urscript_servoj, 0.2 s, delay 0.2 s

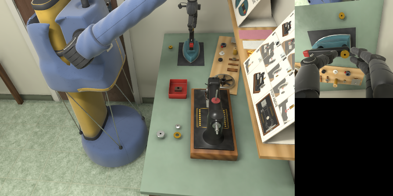R joints 125 -7 -103 96 -69 33 108, 594 291 941, 0 0 -100, 6 100 0, 37, tips 0 -30 176, 15 29 178, -15 30 178. Torso joints 480. Base. Camera 702 -1211 1801, -21 68 -70, 97 21 -9
servoj([2.1842, -0.1162, -1.7997, 1.6744, -1.1997, 0.5707, 1.8848])
rq_move(192)
set_thumb([0.000, -0.030, 0.176])
set_index([0.015, 0.029, 0.178])
set_middle([-0.015, 0.030, 0.178])
set_torso([0.480])
set_base([0.000, 0.000, 0.0000])

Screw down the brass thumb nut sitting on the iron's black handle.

servoj([2.2653, -0.1331, -1.8933, 1.6900, -1.0580, 0.6272, 1.1156])
set_middle([-0.015, 0.029, 0.178])
set_torso([0.481])
set_base([0.000, 0.000, -0.0001])
